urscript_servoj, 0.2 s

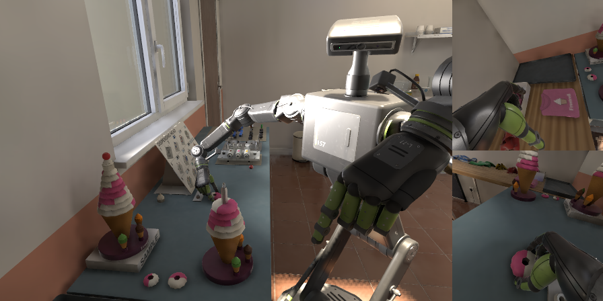R joints 30 77 -65 67 142 -67 -81, 314 -460 14, -32 28 -91, 65 76 0, 41, tips 16 8 124, 15 83 125, 6 44 68, -10 40 60, -21 39 54. L joints 75 66 -33 101 83 -95 27, 472 351 417, -1 -18 -98, -100 8 0, 72, tips 15 12 123, 15 -106 124, 7 -43 74, -10 -40 66, -22 -40 59. Torso joints 450. Base. Camera 764 545 648, -43 -83 -35, -88 47 -4
servoj([0.5224, 1.3452, -1.1339, 1.1631, 2.4759, -1.1646, -1.4054]) # right
rq_move(147) # right
set_thumb([0.016, 0.008, 0.124]) # right
set_index([0.015, 0.083, 0.125]) # right
set_middle([0.006, 0.044, 0.068]) # right
set_ring([-0.010, 0.040, 0.060]) # right
set_little([-0.021, 0.039, 0.054]) # right
servoj([1.3014, 1.1569, -0.5841, 1.7584, 1.4430, -1.6597, 0.4713]) # left
rq_move(64) # left
set_thumb([0.015, 0.012, 0.123]) # left
set_index([0.015, -0.106, 0.124]) # left
set_middle([0.007, -0.043, 0.074]) # left
set_ring([-0.010, -0.040, 0.066]) # left
set_little([-0.022, -0.040, 0.059]) # left
set_torso([0.450])
set_base([0.000, 0.000, 0.0000])

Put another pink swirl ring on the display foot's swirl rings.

servoj([0.5206, 1.3431, -1.1342, 1.1615, 2.4773, -1.1639, -1.4092]) # right
rq_move(187) # right
set_thumb([0.015, 0.024, 0.123]) # right
set_index([0.016, 0.068, 0.124]) # right
set_middle([0.006, 0.044, 0.065]) # right
set_ring([-0.010, 0.041, 0.057]) # right
set_little([-0.021, 0.041, 0.052]) # right
rq_move(65) # left
set_thumb([0.015, 0.013, 0.123]) # left
set_index([0.015, -0.107, 0.124]) # left
set_little([-0.022, -0.040, 0.060]) # left
